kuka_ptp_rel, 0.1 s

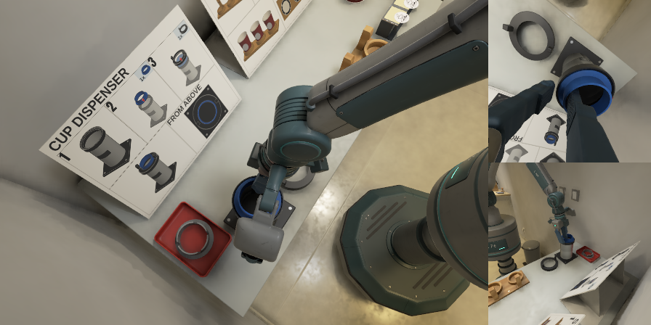R joints -47 33 108 6 25 11, 419 430 168, 13 20 -97, -52 85 10, 27. Torso joints 199. Base. Camera 278 534 755, 32 -17 -93, -63 -77 -7

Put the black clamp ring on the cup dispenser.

PTP_REL {A1 -0.13, A2 -0.63, A3 -0.22, A4 -0.23, A5 0.83, A6 0.37}
